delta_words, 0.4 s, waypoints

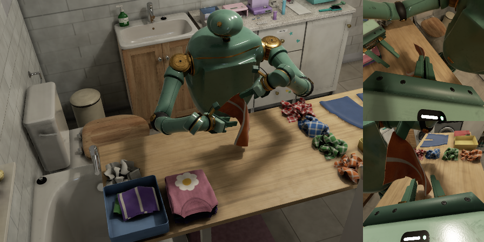R 141 1014 1273, 75 41 52, 60 -9 -80, 36. L 203 939 1360, -70 63 34, 47 5 88, 2. Base. Camera 1243, -4 62 79, 100 7 0

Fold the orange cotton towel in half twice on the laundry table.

R right 30 down 12 away 22 tipnear 2 ccw 4 tipright 3 L left 1 away 1 open 3 B500500500
